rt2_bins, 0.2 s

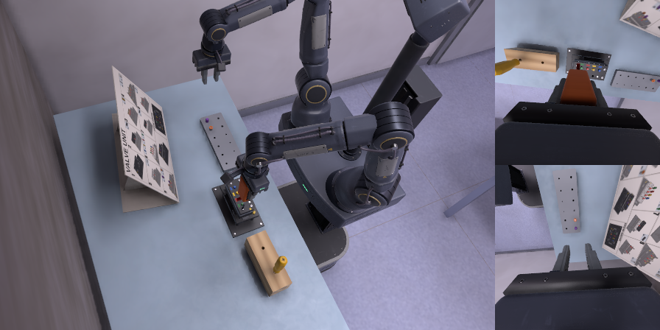R 383 -337 302, 0 0 -100, 100 -1 0, 29. L 424 59 263, 0 0 -100, 4 -100 0, 42. Base. Camera 773 490 1349, -30 -40 -86, -90 42 12

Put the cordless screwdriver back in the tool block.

0 128 128 128 128 128 128 187 128 128 128 128 128 128 180 128 128 128
